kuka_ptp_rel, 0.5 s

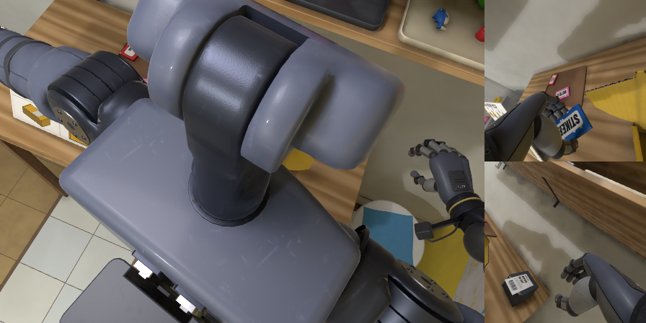R joints 35 85 -66 127 -37 -4 105, 450 -223 1109, 40 35 -85, 63 57 53, 30, tips 15 24 124, 21 69 125, 4 70 125, -12 70 122, -28 72 109. L joints -6 70 -55 137 -4 -92 123, 265 337 941, 0 0 -100, -63 -78 0, 50, tips 15 -14 124, 21 -79 125, 4 -79 126, -13 -77 122, -27 -75 109. Torso joints 877. Base. Camera -58 -62 1812, 36 18 -91, 59 -80 8

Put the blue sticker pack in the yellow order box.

R: PTP_REL {A1 -0.16, A2 -0.18, A3 0.08, A4 -0.16, A5 -0.13, A6 0.00, A7 0.02}
L: PTP_REL {A1 2.97, A2 -17.73, A3 -13.12, A4 0.55, A5 -17.63, A6 -4.88, A7 -19.45}
L: GRIP(34.8)
L: SET_thumb({thumb_x 1.1, thumb_y 2.0, thumb_z 0.4})
L: SET_middle({middle_x -0.2, middle_y -0.9, middle_z 0.0})
SET_torso({t1 0.9})
